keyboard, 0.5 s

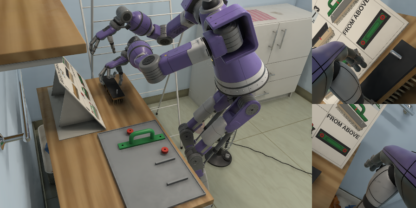R -251 654 1389, -10 99 -4, -92 -10 -39, 96, tips 15 -12 123, 21 106 124, 4 106 125, -13 107 122. L -190 733 1207, -8 93 -37, 92 21 33, 72, tips 15 -3 124, 24 -90 125, 7 -90 125, -10 -40 66. Base. Camera 791, 2 58 82, 100 -4 0

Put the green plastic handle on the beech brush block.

L> r3 z16 thumb 0 6 0 index 0 -6 0 middle 0 -6 0
